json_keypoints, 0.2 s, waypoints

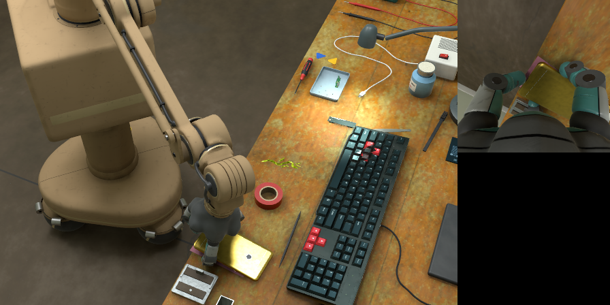R 117 -729 30, -16 18 -97, 63 -74 -25, 68, tips 0 -26 119, 46 27 121, -47 27 121. Camera -64 -1401 1080, 21 62 -75, 94 -35 -2
{"arm": {"points": [136.8, -750.7, 145.9, 89.3, -696.1, 40.5, 144.9, -760.9, 18.7], "thumb": [0.0, -25.5, 119.2], "index": [46.5, 26.8, 120.9], "middle": [-47.0, 27.1, 121.1]}}

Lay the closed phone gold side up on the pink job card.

{"arm": {"points": [136.3, -750.0, 145.4, 93.6, -701.1, 38.1, 139.7, -754.9, 20.1], "thumb": [0.0, -25.7, 119.2], "index": [39.4, 22.8, 119.9], "middle": [-39.6, 22.9, 120.1]}}
